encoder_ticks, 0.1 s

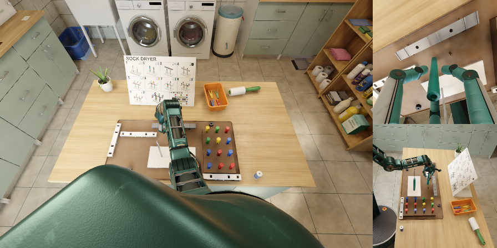R joints -55 30 68 16 -61 155, 360 452 970, 0 0 -100, -22 -98 0, 33, tips 0 -25 152, 21 12 152, -22 13 152. Torso joints 842. Base. Head 43 57. Camera 81 49 1724, 40 38 -84, 69 -73 0
1417,2391,2823,2228,1349,3810,33,0,-25,152,21,12,152,-22,13,152,842,0,0,2048,2543,2692

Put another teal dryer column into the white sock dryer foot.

1418,2390,2810,2231,1364,3804,18,0,-16,152,13,7,152,-14,8,152,842,0,0,2048,2541,2692
